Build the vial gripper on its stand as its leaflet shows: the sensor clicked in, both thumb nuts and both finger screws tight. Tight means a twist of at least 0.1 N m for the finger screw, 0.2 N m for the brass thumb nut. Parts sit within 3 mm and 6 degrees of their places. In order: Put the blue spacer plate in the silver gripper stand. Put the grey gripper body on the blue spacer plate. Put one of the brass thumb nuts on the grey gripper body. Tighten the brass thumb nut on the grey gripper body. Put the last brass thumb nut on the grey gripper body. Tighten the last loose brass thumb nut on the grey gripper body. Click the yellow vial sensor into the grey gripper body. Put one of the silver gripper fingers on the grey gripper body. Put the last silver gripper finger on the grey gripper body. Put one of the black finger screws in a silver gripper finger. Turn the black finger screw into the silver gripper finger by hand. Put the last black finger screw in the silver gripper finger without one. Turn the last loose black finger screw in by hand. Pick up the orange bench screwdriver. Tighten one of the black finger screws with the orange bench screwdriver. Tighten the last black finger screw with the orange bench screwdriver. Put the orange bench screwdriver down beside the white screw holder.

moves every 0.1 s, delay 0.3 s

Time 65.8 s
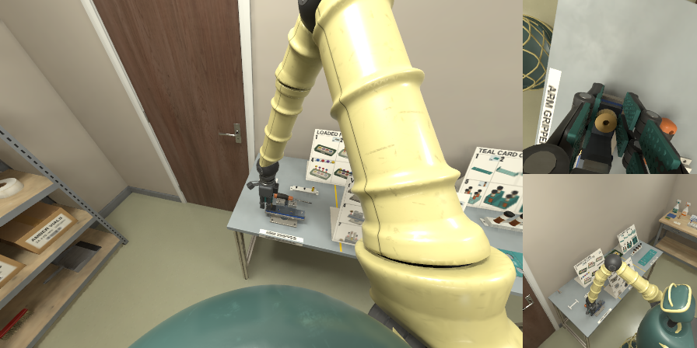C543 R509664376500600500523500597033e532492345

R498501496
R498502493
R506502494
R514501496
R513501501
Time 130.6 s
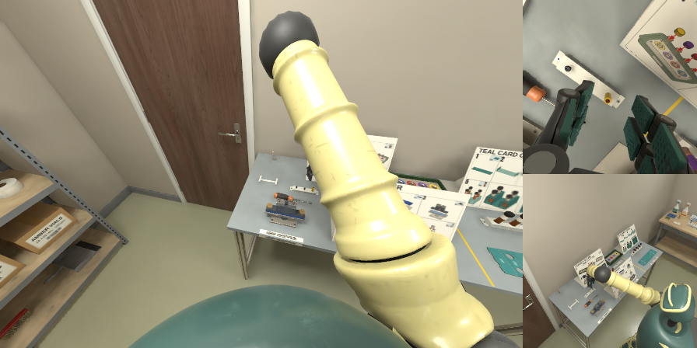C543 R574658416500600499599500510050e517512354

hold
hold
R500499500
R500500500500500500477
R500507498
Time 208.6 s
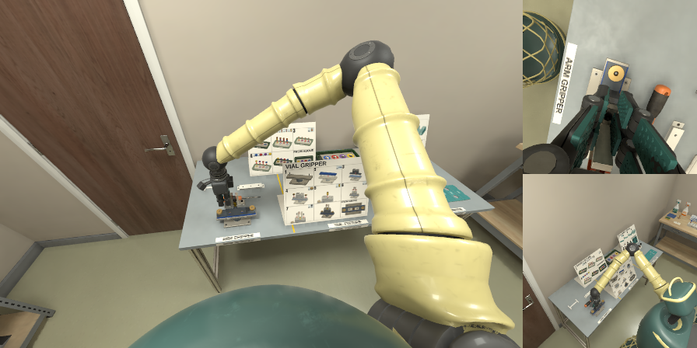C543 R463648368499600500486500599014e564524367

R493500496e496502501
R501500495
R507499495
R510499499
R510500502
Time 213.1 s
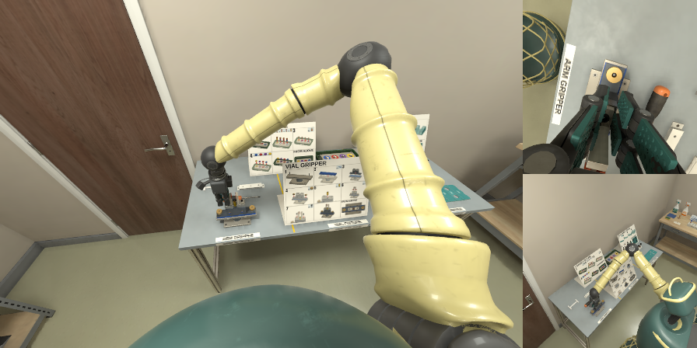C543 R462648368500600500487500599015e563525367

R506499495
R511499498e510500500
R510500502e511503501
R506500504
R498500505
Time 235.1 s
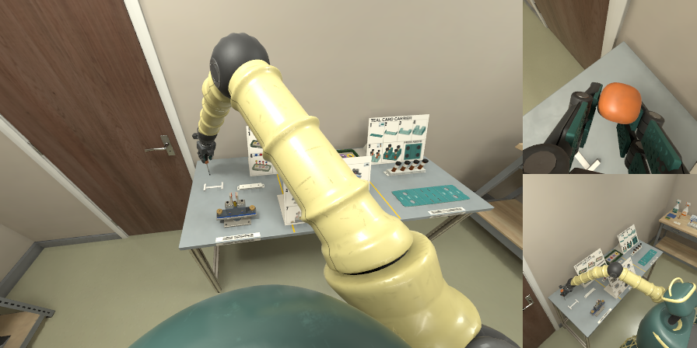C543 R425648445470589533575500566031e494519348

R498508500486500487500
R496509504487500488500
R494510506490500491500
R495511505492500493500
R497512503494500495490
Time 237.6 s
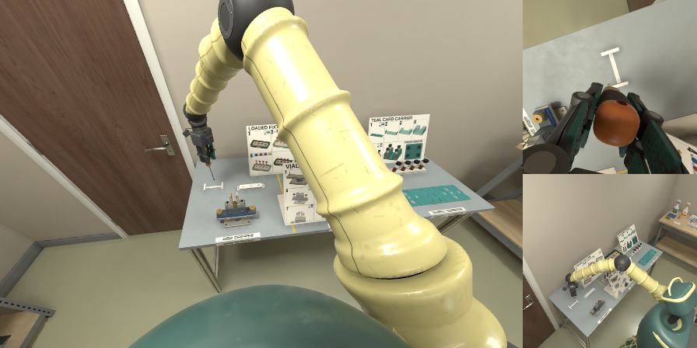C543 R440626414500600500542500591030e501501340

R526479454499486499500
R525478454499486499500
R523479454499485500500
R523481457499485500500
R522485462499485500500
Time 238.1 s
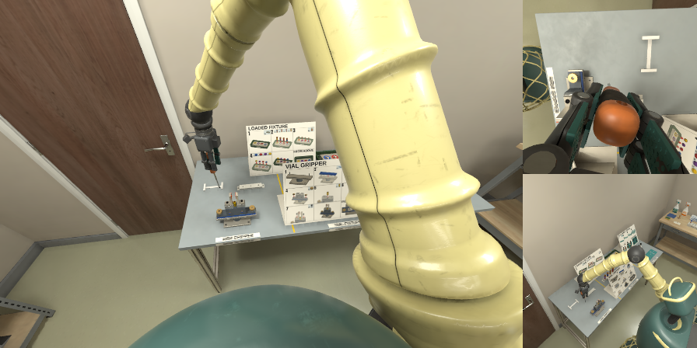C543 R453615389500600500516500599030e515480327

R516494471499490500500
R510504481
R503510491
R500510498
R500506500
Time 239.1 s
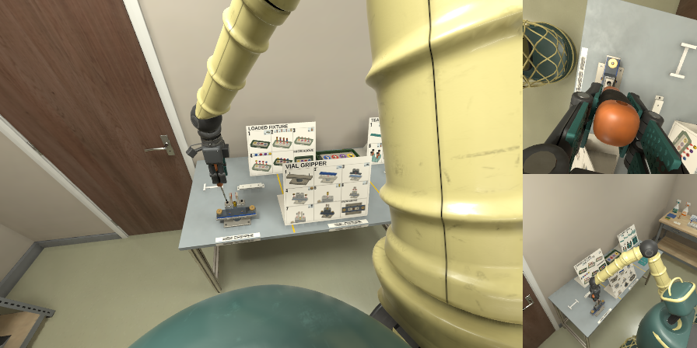C543 R464612368500600499493501600030e529468316

R502504500
R501505500
R500504500
R500504500
R500505500500501500500
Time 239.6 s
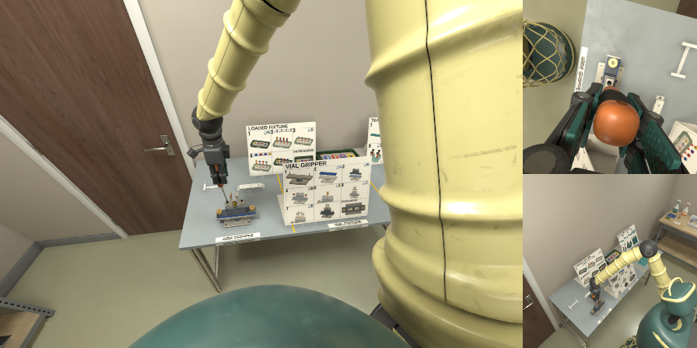C543 R465613368500600499493501600030e529468317

R503505500500507500500
R505505500500514499500
R505505500500524499500
R502505499500531498500
R501505499500535498500
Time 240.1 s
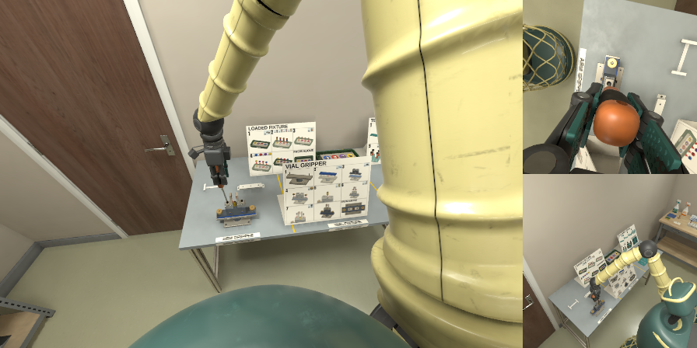C543 R465614369499600499501501600030e528468317

R500505499500536498500
R501505499500536499500
R501505499500536499500
R501504499500536499500
R500505499500536498500e472503484
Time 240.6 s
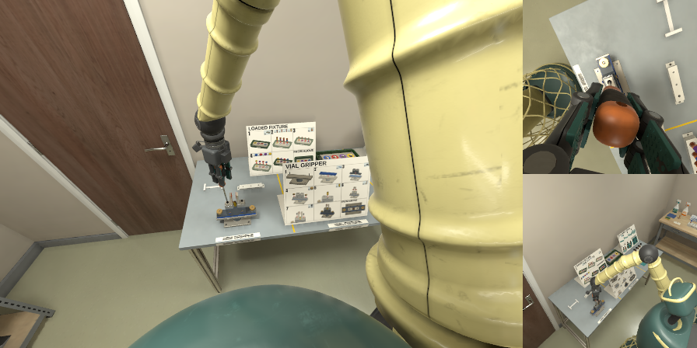C543 R466614369500600499556501583030e518466309

R500505499500536498500e481503491
R501505499500536498500e490503497
R501505499499536499500e492503498
R501505499499536500500e493503498
R501505499499536499500e494503500
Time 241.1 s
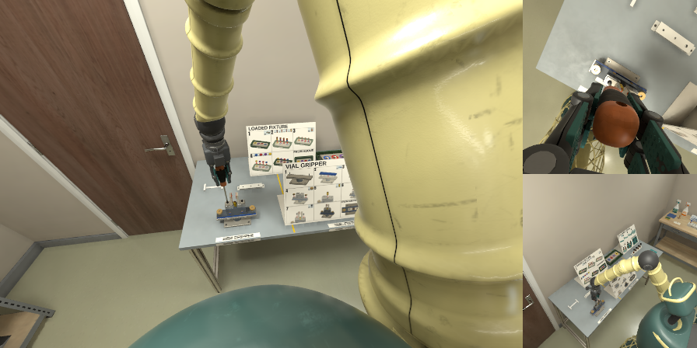C543 R466614369500600500595500530030e508466301

R500505499499536499500e494503500
R500505499499536499500e495502501
R500505499499536499500e497502501
R500500501500500500500e500500500
hold
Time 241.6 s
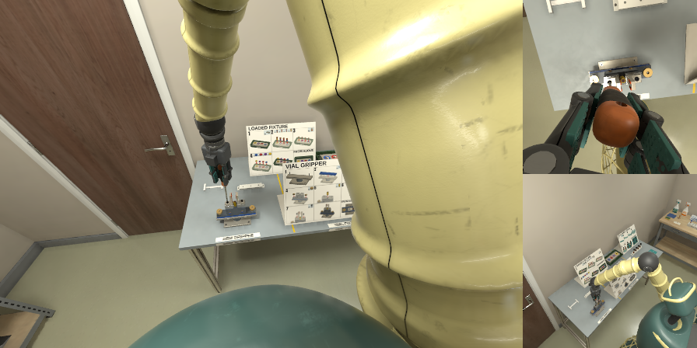C543 R466614369500600500596500471030e505467299

hold
hold
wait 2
R500496500e504498500
R500493500500499500500e510496501
R501494500500492500500e518496508
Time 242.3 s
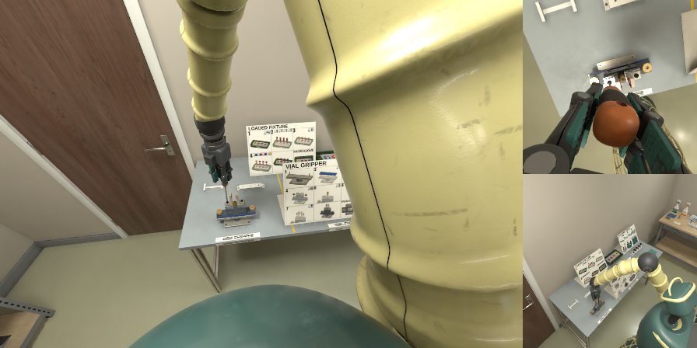C543 R466614369501600499591499459030e504467299

R502498500500483500500e521497513
R501500500500468500500
R498500500500455500500
R498500499500449499500
R498500499500449499500
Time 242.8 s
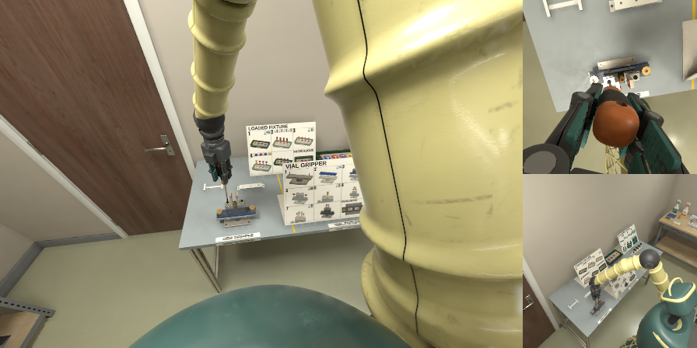C543 R466612369501600500594499467030e511465302

R498500498500448500500e537507528
R499500498500448500500
R500500499500449500500
R499500498500448500500
R499500497500447499500
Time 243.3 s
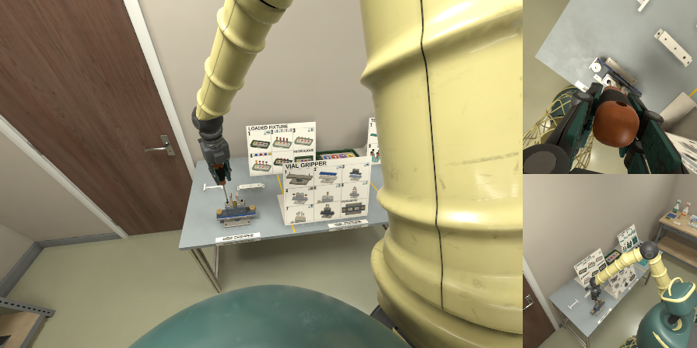C543 R466612368501600500581499559030e528467315

R500500498500448499500e535518529
R501500498500448500500
R501500498500448500500
R501500498500449500500
R500500498500448500500
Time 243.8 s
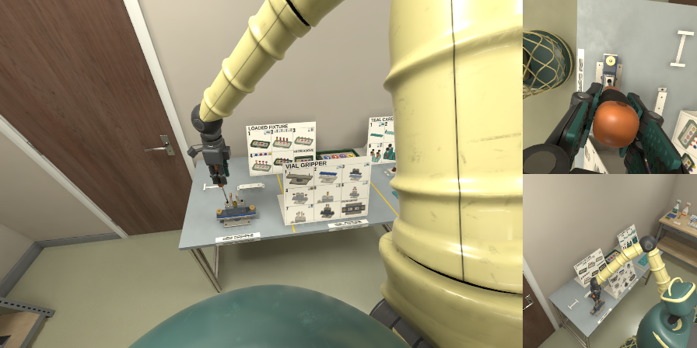C543 R465612367501600501497499600030e547474329

R501500499500448500500e529527525
R502500500500452499500
R501500500500470500500
R500500499500489500500
hold
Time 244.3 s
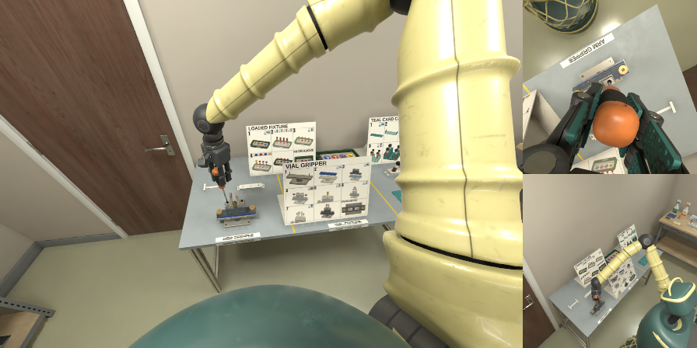C543 R466612367499600502421499561030e563486343

hold
Re502504503
R500500500e509513509
Re515522515
Re518527518
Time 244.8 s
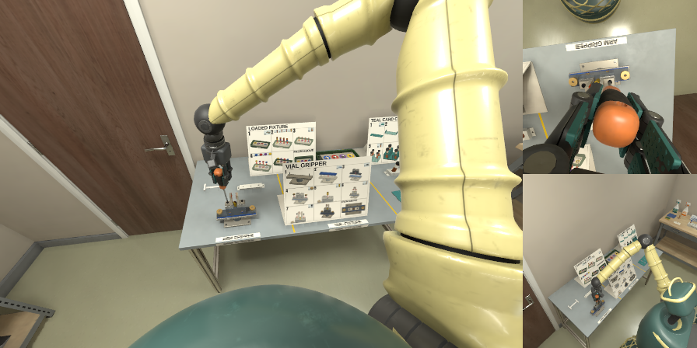C543 R467612367499600501404499528030e567490346

Re517529519
Re516530518
Re515531517
Re514532516
Re512532515
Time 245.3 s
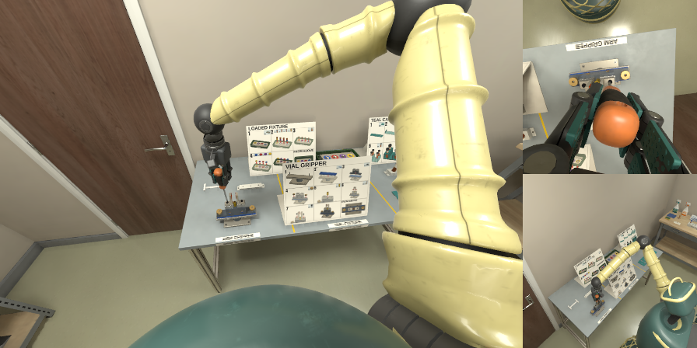C543 R466612367499600501404499528030e574501353

Re511531514
Re507523510
hold
hold
R499500499
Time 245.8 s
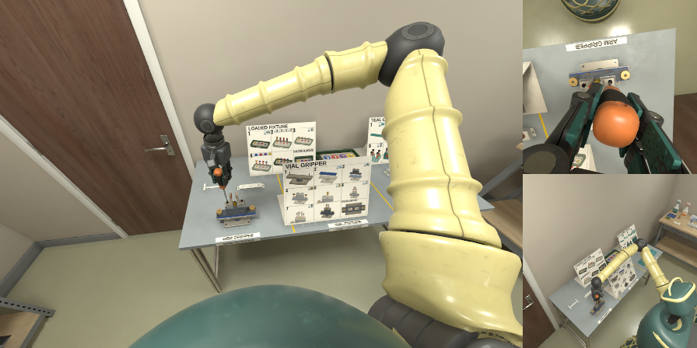C543 R466612367499600501404499528030e581518362

R499502499
R499505500
R499506500
R500505500
R500505499
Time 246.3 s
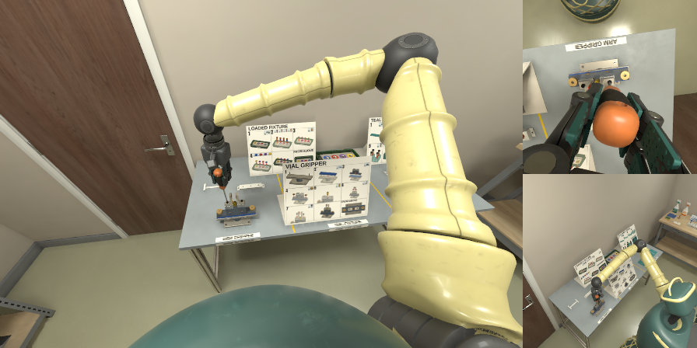C543 R466612367499600501404499528030e582521363

R500505500
R500505502499506500500
R501505504499513500500
R501505503500523500500
R501505502501531500500
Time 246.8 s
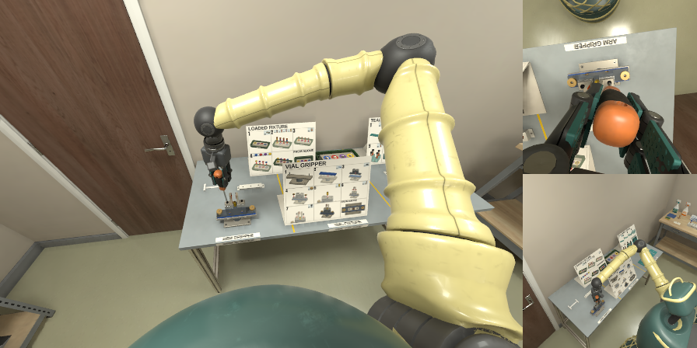C543 R466614367499600502404499528030e581521363

R500505501501534500500
R500505501500535499500
R500505501500535499500
R500505501500535500500
R501505500500535500500
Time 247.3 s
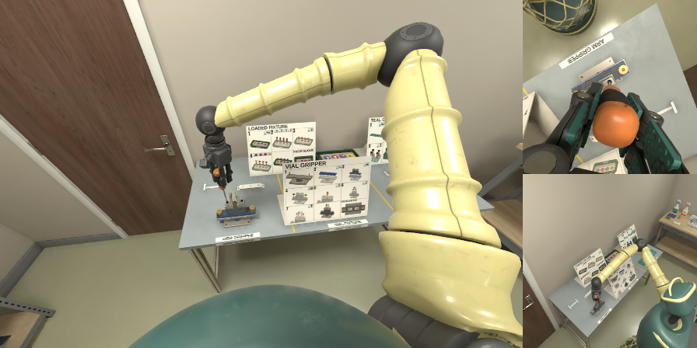C543 R466614368498600501425498566030e580516361

R500505500500536500500
R500505500500535499500
R500505501500535499500
R500505500500535499500
R501505500500535499500
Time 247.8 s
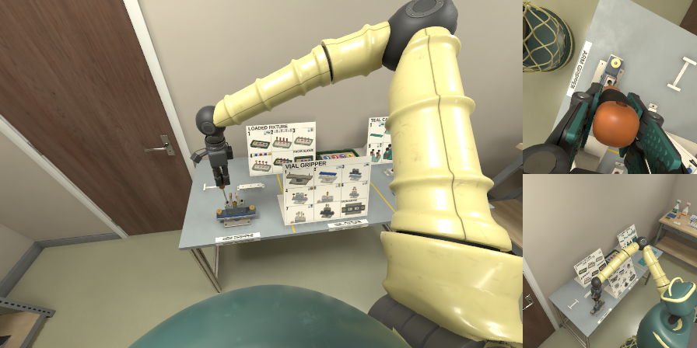C543 R466614368498600501481499598030e576506356

R501505500499535500500
R501505500499535500500
R500505500500535499500
R500505500500535499500
R500505500500535499500
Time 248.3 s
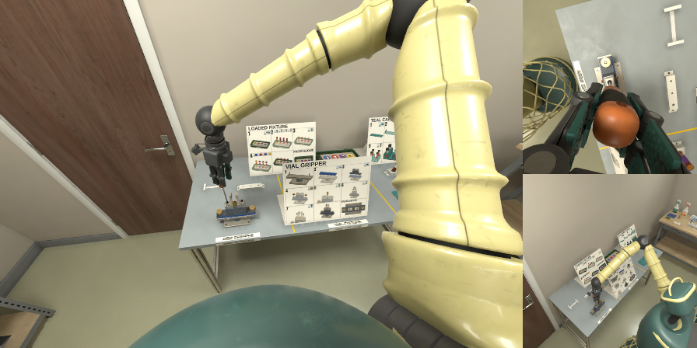C543 R466614368498600501544500590030e570496350

R500505500499535499500
R501505500499535499500
R501505499500535499500
R500505499500535499500
R500505499499535499500
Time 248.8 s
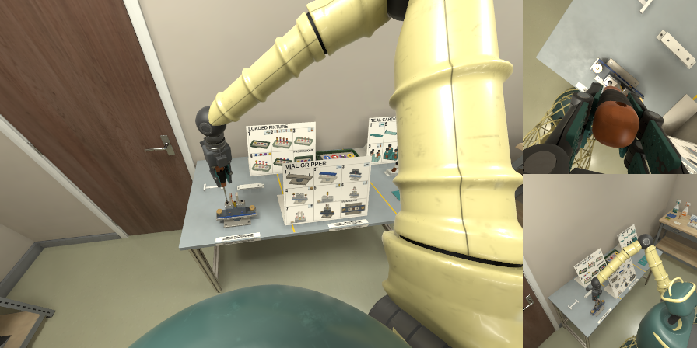C543 R466614368498600501586501551030e561486342

R500505500499535499500
R500505500499535500500
R500505500499535500500
R500505499500535499500
R500505499500535499500
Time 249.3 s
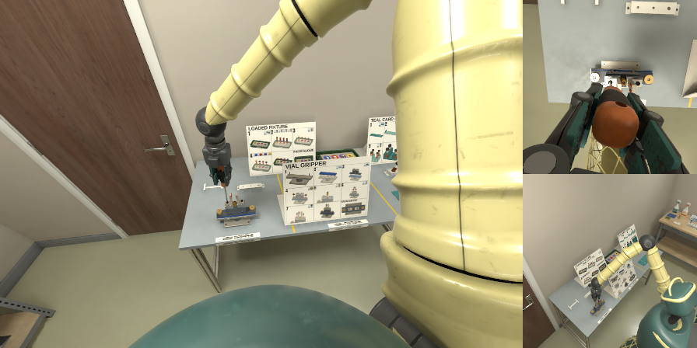C543 R466614368498600501598502482030e549476332

R500504499500535499500
R500505500499533500500
R500505500499522500500
hold
hold
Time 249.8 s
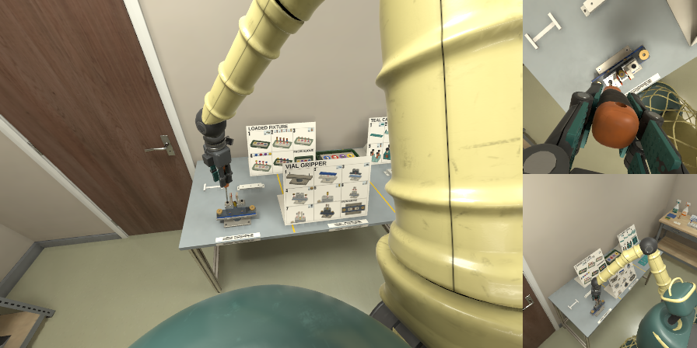C543 R466614368499600502567502426030e536469321

R500496500
R500493500500499500500
R500494500500493499500
R500498499500483499500
R500500499500466499500e523508519
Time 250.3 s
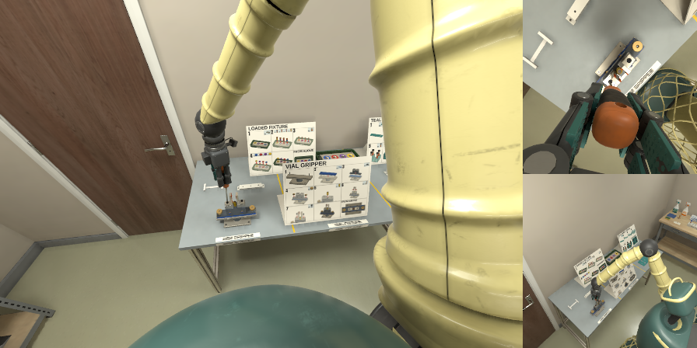C543 R466614368499600501552502415030e532468317

R500500500500451498500
R501500501500444498500e536517530
R500500500500443499500
R500500500500444499500e534522529
R499500500501444498500e531523528
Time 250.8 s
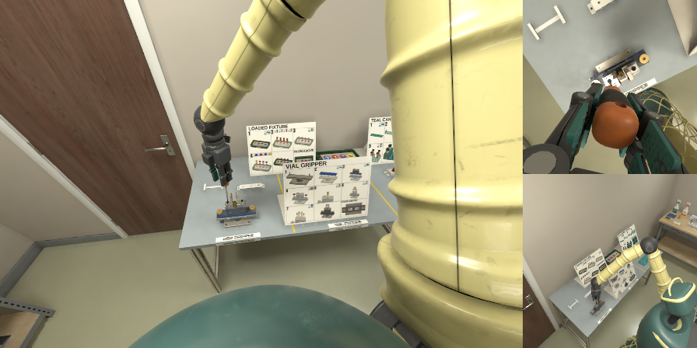C543 R466613367500600501586500448030e540470323

R499500500501444498500
R500500499500443498500e527525525
R500500499500443498500
R500501500500444498500e523527522
R500501500500443498500
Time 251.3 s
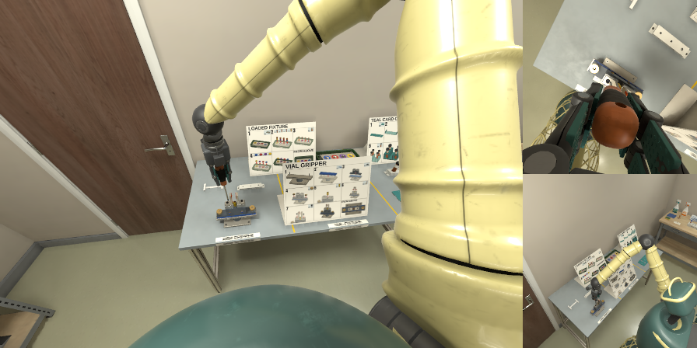C543 R466613368501600503587498550030e558482339

R500501500500443499500e521526518
R500500499500444499500e519526517
R500500499501445498500e516525516
R499500500501446498500
R499500499500446499500e513524513
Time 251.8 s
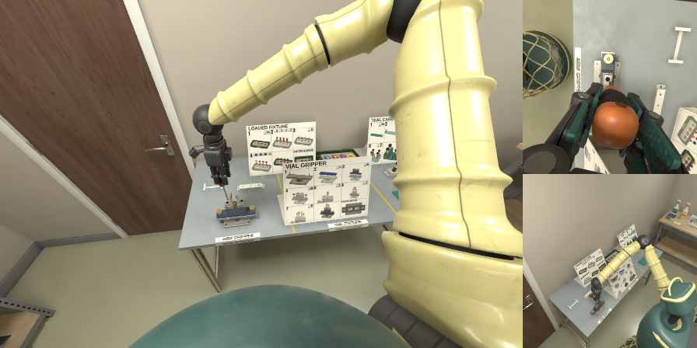C543 R466613368501600504508496600030e570496350

R499500499500446499500
R500500500500448499500e511522510
R500500500501448498500
R500500499501448498500e509520509
R499500499500448498500
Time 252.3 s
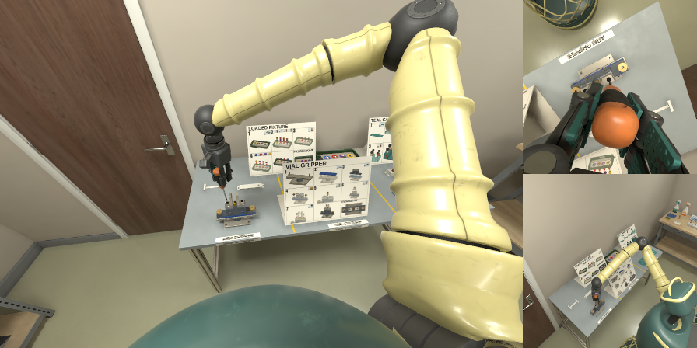C543 R466613368499600504419497559030e578509357

R500501499500448498500e507520509
R500500500500454499500
R500500500500474500500
R499499499500492500500
R499500499
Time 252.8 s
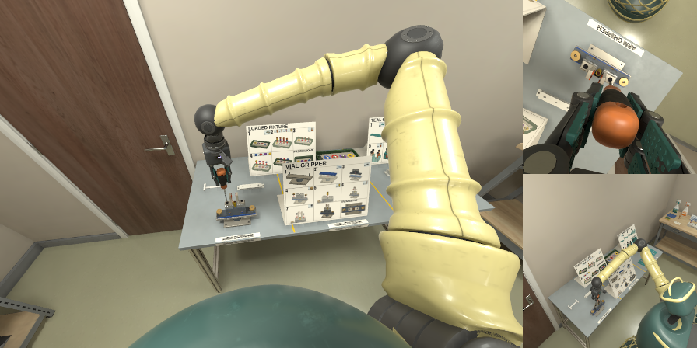C543 R466613367498600503410500457030e582519362

hold
hold
hold
R502501498
R503503497
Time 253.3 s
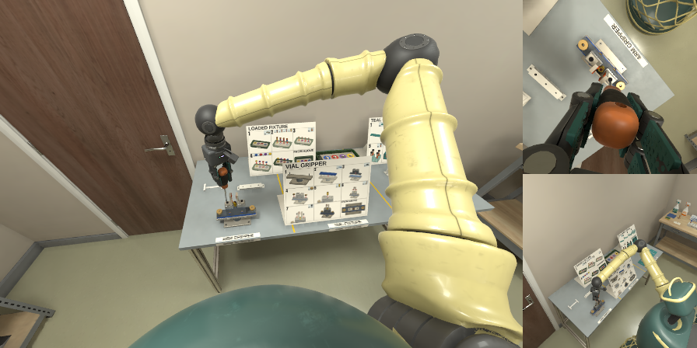C543 R466613368498600503422500437030e583521363

R502505498
R501505499
R500505500
R500506500
R499505500499505499500
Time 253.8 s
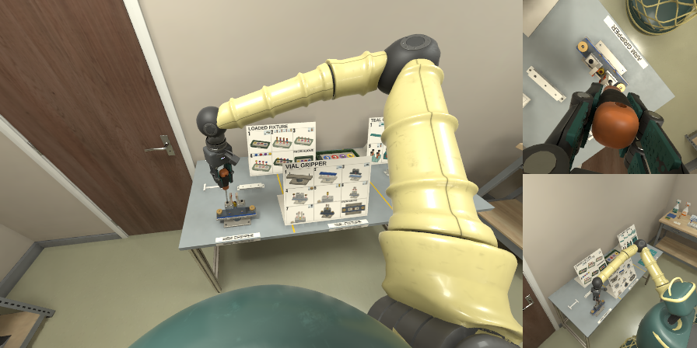C543 R467614367498600503422500437030e584521363

R498505501499512500500
R498505501499521500500
R499505501500529501500
R500504500500534501500
R500504501500536501500
